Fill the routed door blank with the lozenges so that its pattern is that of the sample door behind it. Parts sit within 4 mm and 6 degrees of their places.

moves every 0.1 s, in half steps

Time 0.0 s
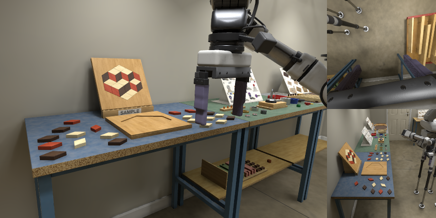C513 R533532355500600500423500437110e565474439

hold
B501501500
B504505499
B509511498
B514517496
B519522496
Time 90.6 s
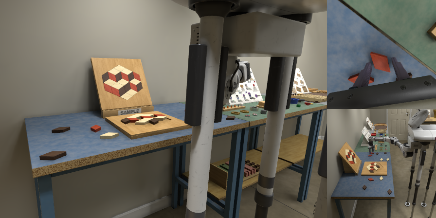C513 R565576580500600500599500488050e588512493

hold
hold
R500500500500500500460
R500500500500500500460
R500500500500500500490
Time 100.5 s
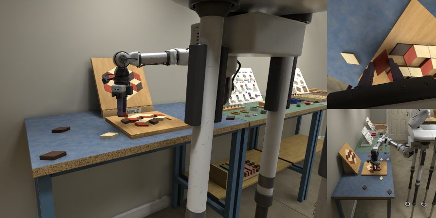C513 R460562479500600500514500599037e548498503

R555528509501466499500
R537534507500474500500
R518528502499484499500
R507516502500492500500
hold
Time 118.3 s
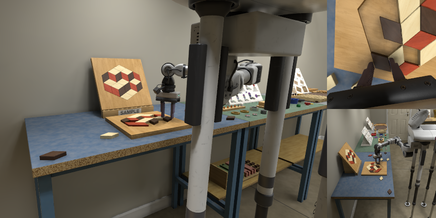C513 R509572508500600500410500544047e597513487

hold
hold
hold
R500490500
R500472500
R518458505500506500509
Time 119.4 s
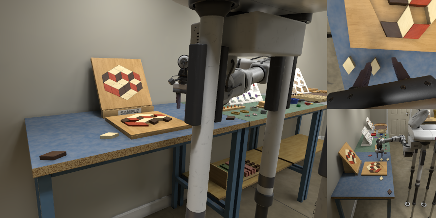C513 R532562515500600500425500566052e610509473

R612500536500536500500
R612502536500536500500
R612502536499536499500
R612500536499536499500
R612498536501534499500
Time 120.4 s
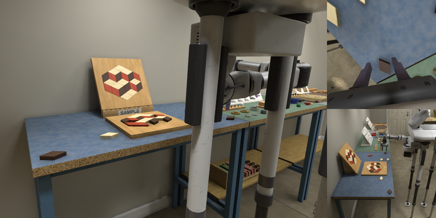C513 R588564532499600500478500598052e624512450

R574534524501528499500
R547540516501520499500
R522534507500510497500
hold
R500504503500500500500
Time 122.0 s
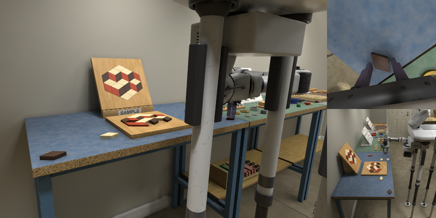C513 R596576535500600500490500599047e625518449

R500500500500500500460
R500500500500500500460
R500500500500500500490
R500500500500500500490
R500490500500500500490
R500472500
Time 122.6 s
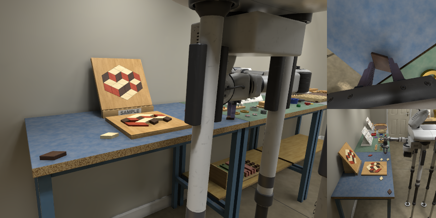C513 R596575535500600500490500599037e625518449

R487450498500494500500
R463430493500482500500
R431434487500474500500
R404456482500470500500
R386480480500468500500
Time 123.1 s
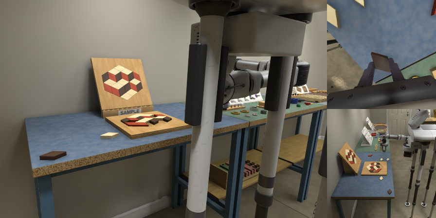C513 R581561532500600500472500596037e624511451

R379492478500468500500
R379498478500468500500
R379502478499470501500
R378502480499470501500
R378500480499468501500
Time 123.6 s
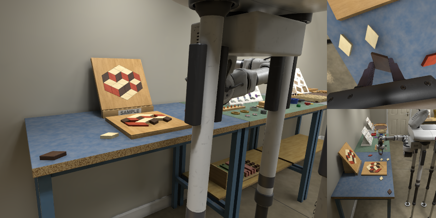C513 R551561527500600500447500585037e617509463

R379500478500468500500
R379500478500468500500
R381500480500468500500
R381500480500468500500e434502570
R379500478500470503500
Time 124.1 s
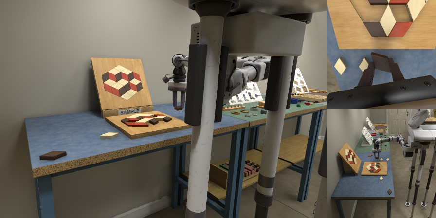C513 R520561521501600500425501566037e603508481

R379500478500470503500
R383506480500470500500
R390516481500470500500
R411526484500476500500
R441534489501484501500
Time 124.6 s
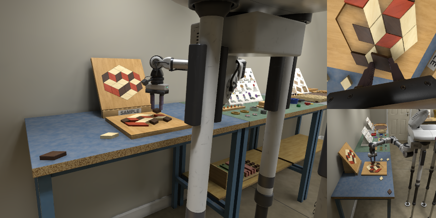C513 R494565517501600500412501547037e583509495

R470530495501490501500
R490518498
R497504500
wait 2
R501502499
R502506496
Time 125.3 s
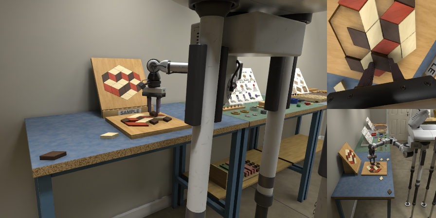C513 R492568516500600500410500544037e580511497

R500514497
R499518499
R500518500
R500512500
R501506501
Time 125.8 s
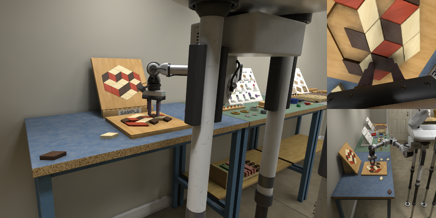C513 R492571516500600500410500544037e580512497

hold
hold
hold
R500500500500500500514
R500500500500500500506
hold
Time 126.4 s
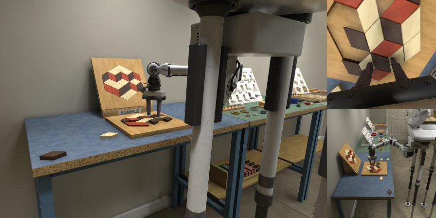C513 R492572516500600500410500544051e580513497

hold
R499490499
R499470499
R513458499500508500509
R535460500500524500500
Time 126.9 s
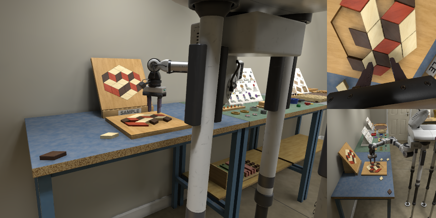C513 R493566516500600500412500547043e581510497

R555470501500536500500
R566482501500542500500
R571490500500542500500
R571496500500542500500
R571498500500540500500
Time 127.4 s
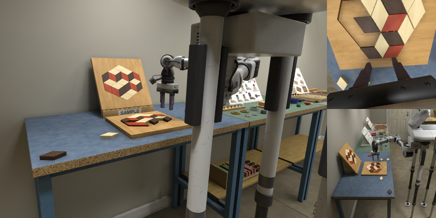C513 R510562516500600501434499576052e594507488

R572500501497540500500
R572500501497542500500
R572502501500542500500
R572504499501542499500
R572506499500542500500
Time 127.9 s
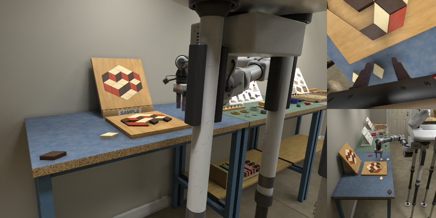C513 R528563516500600500466500594052e608506476

R569512501500540500500e540508452
R566520501500540500500e537514455
R557530499499538499500
R540538499499532499500
R521536499500522500500
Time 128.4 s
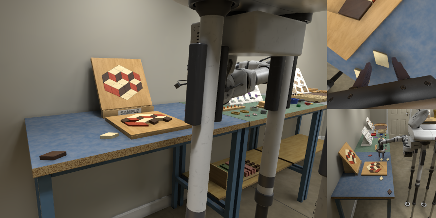C513 R542569516500600500497500600052e616509465

hold
R501504501
hold
hold
R500516500
R501528499500500500495
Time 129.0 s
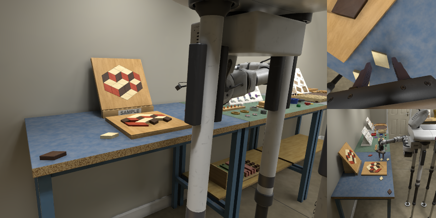C513 R542572516500600500499500600052e617511464

R500530497
R501518499
R500508500
hold
hold
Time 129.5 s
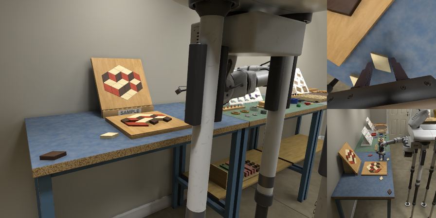C513 R543576516500600500499500600047e617513464

R500500500500502500460
R500500500500502500460
R500500500500500500490
R500500500500498500490
R500490500500500500490
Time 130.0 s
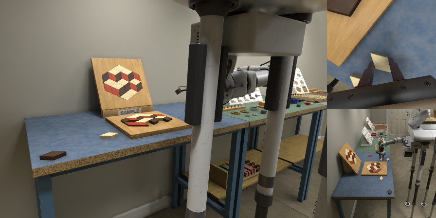C513 R543576516500600500500500600037e617513464

R500472500
R487450495500500500500
R467432487
R437434479499496499500
R409454469
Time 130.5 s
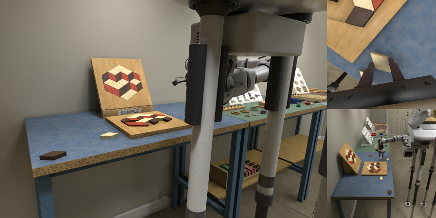C513 R536564514500600500499500600037e614506467

R392478463
R388494462500498500500
R388498462
R388500462501496501500
R385500461
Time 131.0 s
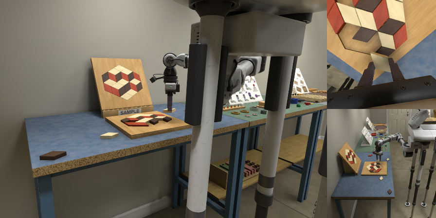C513 R509561504501600500497500600037e597500484

R385502461499496501500
R388500462
R388502462e395498551
R392506463501498501500
R398516466
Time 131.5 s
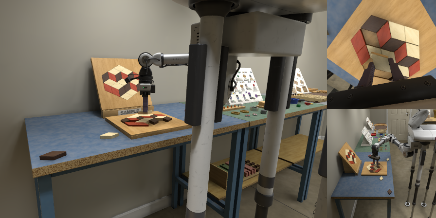C513 R480561495501600500495500600037e570499498

R419524471
R447534481499498501500
R473530492
R490516498
hold
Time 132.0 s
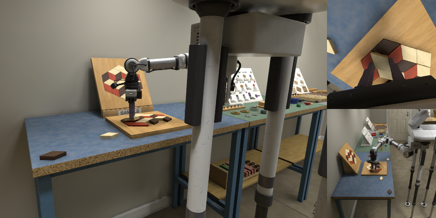C513 R468568491500600499494501600037e557501503

hold
hold
R501506501
R501514501
R500518500
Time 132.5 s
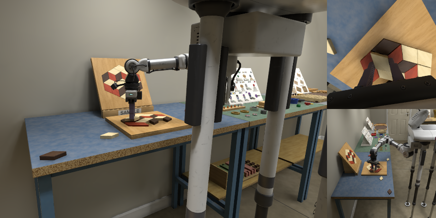C513 R468569491500600500494501600037e557501503

R500516500
R500512500
R500508500
R500504500
hold
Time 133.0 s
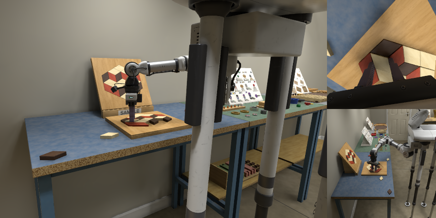C513 R468572491500600499494501600037e557503503

hold
R500500500
hold
R500500500501500501514
R500500500501500501506
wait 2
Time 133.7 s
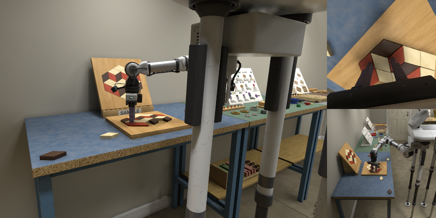C513 R468572491500600500494500600043e558503503

R500490500
R500472500
R492458483500500500509
R481456453499502499500
R466466425499504499500
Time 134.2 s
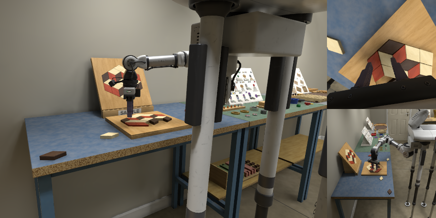C513 R466564485500600500495500600052e556499502

R457482406500504500500
R456496399500504500500
R455504398500504500500
R457512403500506500500
R461524411
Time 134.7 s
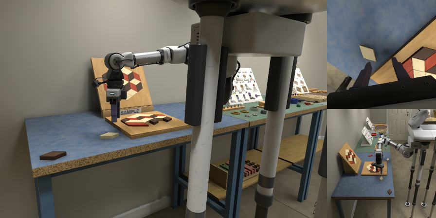C513 R455564460500600500499500600052e536494502

R470534432500504500500
R482540460
R492532483
R497516494
hold
